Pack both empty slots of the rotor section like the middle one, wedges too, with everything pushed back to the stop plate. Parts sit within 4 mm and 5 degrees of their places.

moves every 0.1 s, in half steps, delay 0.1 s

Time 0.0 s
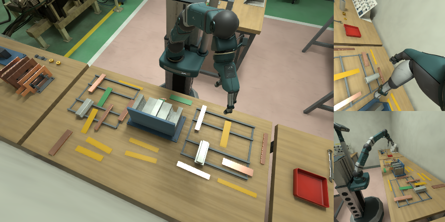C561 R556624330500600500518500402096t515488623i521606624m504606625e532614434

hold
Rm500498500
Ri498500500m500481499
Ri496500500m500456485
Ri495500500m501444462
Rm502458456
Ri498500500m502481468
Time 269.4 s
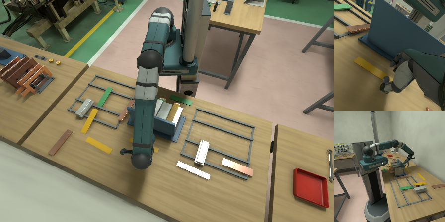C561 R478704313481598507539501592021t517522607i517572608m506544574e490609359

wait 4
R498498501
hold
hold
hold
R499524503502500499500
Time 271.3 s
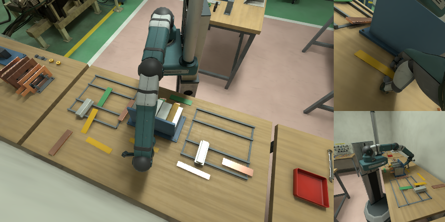C561 R477714314481598507539501592021t517522606i517572607m506544574e490618358

hold
R500502500
Rt500505500i500496500
hold
hold
Ri500496500
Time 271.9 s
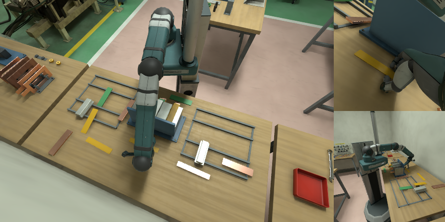C561 R478714313481598507539501592017t517524606i517569607m506544574e490617358

Ri500496500
Rt500502500i500496500
Rt500503500i500496500
Rt500504500i500496500
Rt500501501i500498501
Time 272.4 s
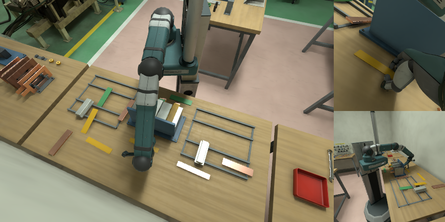C561 R478714314481598507539501592011t517527606i518564607m506544574e490617358

Rt500501499i500499499m500500499
Rt501503498i501497498m500500497
Rt501504498i501496498
R501500502t500505498i501495498m500500497
R501484502m500500497
R500460500m500500497
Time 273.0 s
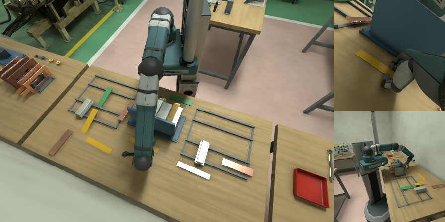C561 R478714314481598507539501592011t518528606i518564608m507544571e490617358

R500428500t500503498m500500497
R498408501t500501499i500496499m500500497
R492404501497506505500i500497499m500500497
R485416499495514510500i500496499
R477442499492524515500
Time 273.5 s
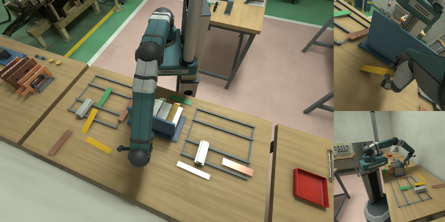C561 R477694313479598506542504591010t518529606i518564608m507544566e490602360

R472466499491530518500m500500501
R470480497492532520500t499501499
R470482497491532518500
R468482498489532518500m500500501
R468480500489534518500
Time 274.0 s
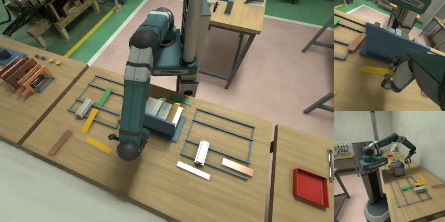C561 R469686313465594506562518576011t517528607i518564608m507544567e487592363

R468480500489534518500
R468480500489532516500
R470480499489532516500
R468482500490534516500
R468482500490536514500
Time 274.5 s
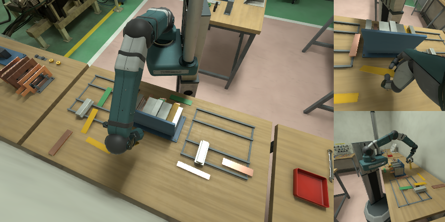C561 R460681313454588509578536552011t517528607i518564608m507544567e483585366

R468482500490534514500
R468480500490534514500
R467480502489534512500
R466480501489536512500
R466480501489536512500
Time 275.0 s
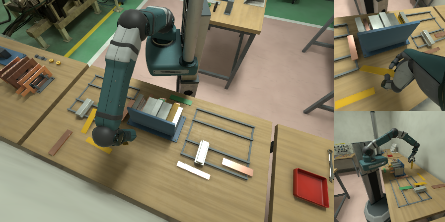C561 R451676313447583517584549523011t517528607i518564608m507544567e479580370

R469482502491536511500
R467482502490536509500
R467482502489536510500
R468480504489536510500
R468480504489536510500
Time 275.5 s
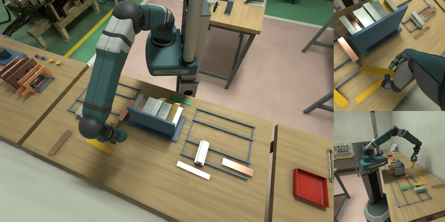C561 R443671314446580527581558490011t517528607i518564608m507544567e475576374

R466482505490536508500
R465480503490536508500
R466482505490536508500
R466482507488536508500
R466480507487536506500
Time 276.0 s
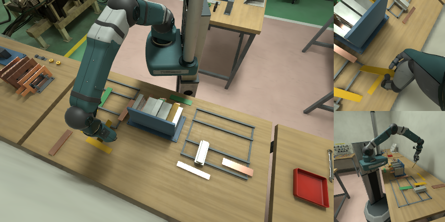C561 R434666316451579537569561460011t517528607i518564608m507544567e472571378

R466480507489536506500
R466480507489536506500
R465482508487536506500
R465482509487538504500
R465480509489538504500
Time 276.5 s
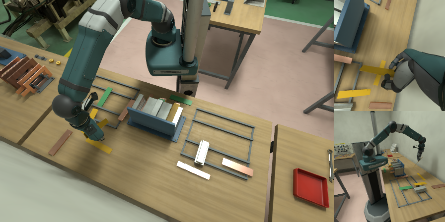C561 R425662318460581543548558434011t517528607i518564608m507544567e469567383

R465480509489536504500
R466480511487536504500
R466480511487536504500
R466480513486536503500
R466480511486536503500
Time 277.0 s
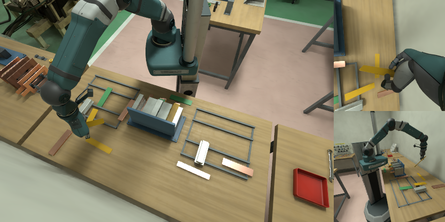C561 R417657320473585545521551417011t517528607i518564608m507544567e467563388

R465480514486536503500
R465480514486536503500
R465480516486536503500
R466482513486532503500
R478488509490520501500
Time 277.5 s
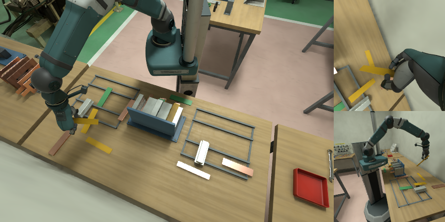C561 R409652323485590541492540409011t517528607i518564608m507544567e465559393

hold
R498500501500502500500
R500500500
hold
R499498503500502500500
R487492506494514500500
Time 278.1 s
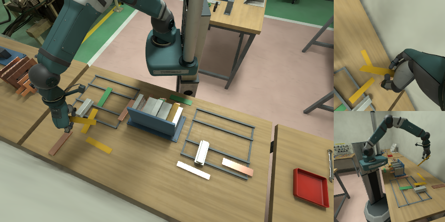C561 R407651324487591539486537408011t517528607i518564608m507544567e465558395

R473484513487528500500
R466480518484534501500
R466480520484534501500
R466480520483534499500
R466480520483534499500
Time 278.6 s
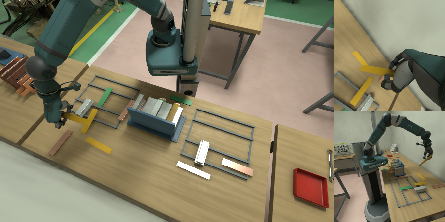C561 R401648327495595531465528410011t517528607i518564608m507544567e464555399

R472484518485528501500
R477488514487522500500
R487492506494512500500
R495498504
hold
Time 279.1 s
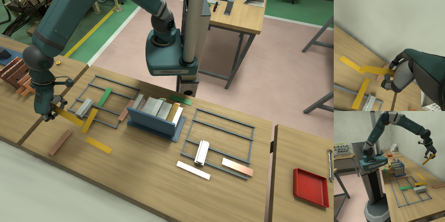C561 R395644330501598521446518418011t517528607i518564608m507544567e464553403

hold
hold
B496500499
B488500497
R502498499500502500500 B479500494
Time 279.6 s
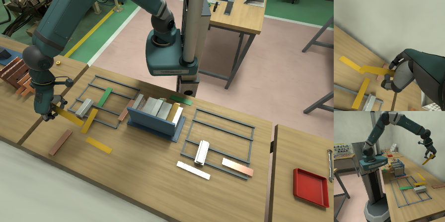C561 R396645330501598521446518418011t517528607i518564608m507544567e464553404

R504496501 B470500492
B462500490
B454500489
B447501487
B441501485
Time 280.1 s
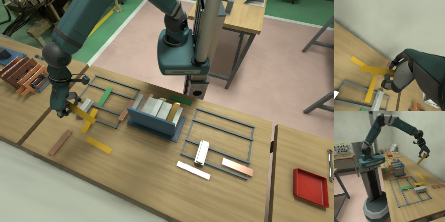C561 R411644334502598521443518420011t517528607i518564608m507544567e479553405

B435501484
B431501484
B428501482
B426501482
B426501482
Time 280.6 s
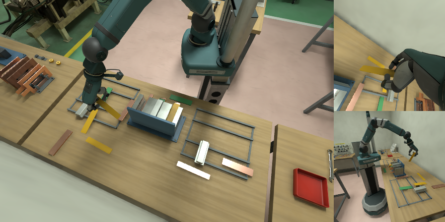C561 R439644340503598521438518424011t517528607i518564608m507544567e511553406

B425501481
B427501482
B430501482
B433501483
B438501485
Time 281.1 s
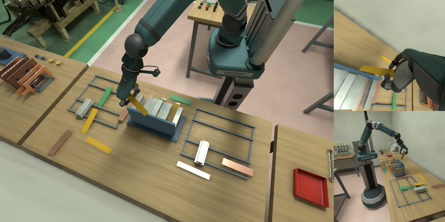C561 R470644344505598520433518428011t517528607i518564608m507544567e546553406

B442501486
B449501488
B457501490
B465501493
B473500494
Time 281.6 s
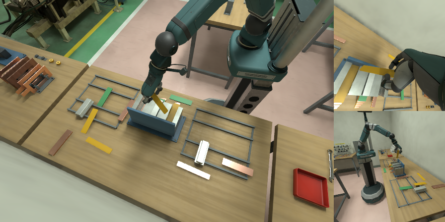C561 R492644346506598520430518431011t517528607i518564608m507544567e572553404

R498500501500500500500 B482500497
R500500500 B491500498
hold
hold
hold
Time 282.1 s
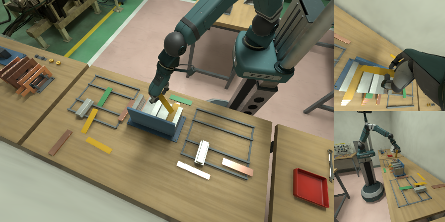C561 R498644346506598520429518432011t517528607i518564608m507544567e580553403

hold
hold
hold
R494504508496508499500
R490506514492516501500
R484510522486526503500
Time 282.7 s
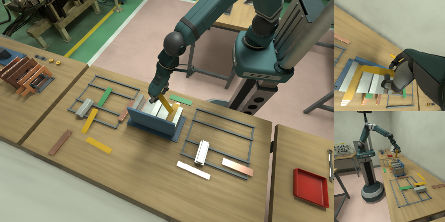C561 R497645347506598519428518433011t517528607i518564608m507544567e580553404

R482512527484530501500
R480514530482534502500
R478514530482534502500
R479516532480532502500
R479516532480532502500
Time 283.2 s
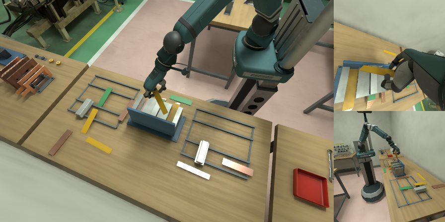C561 R493648352508600503413508452011t517528607i518564608m507544567e580552407

R481516532480532502500
R480514534480532502500
R482516533479532501500
R482516535477532501500
R482518535478532503500
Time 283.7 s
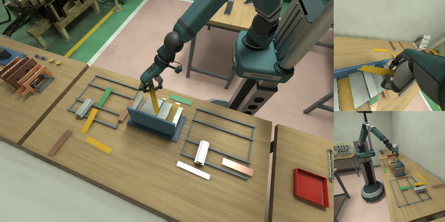C561 R488652359504598482402500478011t517528607i518564608m507544567e578551410

R482518535478530503500
R482520535478530503500
R484522535476530504500
R484526535475530502500
R484530535475530502500
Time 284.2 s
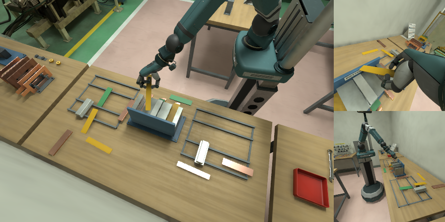C561 R483657367494593463400496506011t517528607i518564608m507544567e576552413

R485538537475528502500
R485548537474528504500
R486562534476526504500
R487572532478522503500i501496498
R492562521484516503500
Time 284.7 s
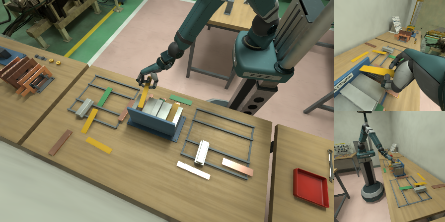C561 R479667375481582446405499531011t517528607i518564608m507544567e569557414

R496542512492508503500
R498520507
R499508504500502500500
hold
hold
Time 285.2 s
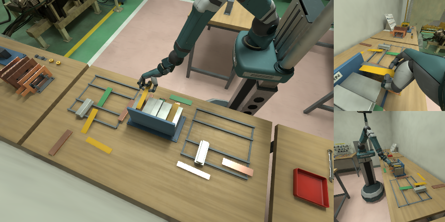C561 R477677378476577442408500538011t517528607i518564608m507544567e563564414

R500498500500500500500
hold
R500500500
hold
hold
R502500499
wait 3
R503510503501498508500
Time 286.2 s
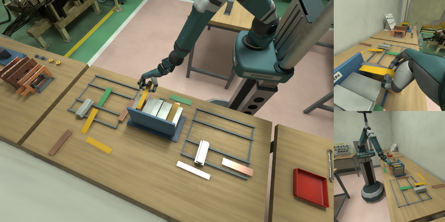C561 R478677378476577442408500539011t517528607i518564608m507544567e563564414

R506520504501496516500
R503540503499498515500
R500552500496502508500
R500562500493504504500
R500558500492504503500
